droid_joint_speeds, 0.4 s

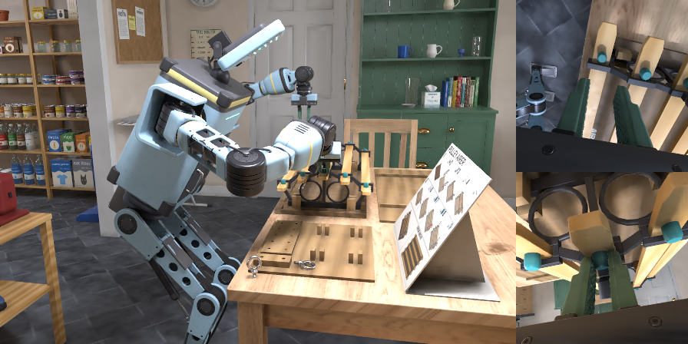R joints 98 40 -66 110 -84 63 -29, 486 -41 910, 1 72 -70, -100 0 -1, 14. L joints 117 97 -67 108 97 -108 -79, 350 555 986, 0 0 -100, 100 -1 0, 26. Torso joints 353. Base. Camera 595 -1508 1250, -21 95 -23, 98 21 -2

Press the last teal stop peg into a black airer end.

[0.05, 0.00, 0.03, 0.03, 0.03, 0.04, 0.05, 1.00, 0.00, 0.01, 0.00, 0.01, 0.00, 0.00, 0.00, 0.77, 0.000, 0.000, 0.000, 0.000]
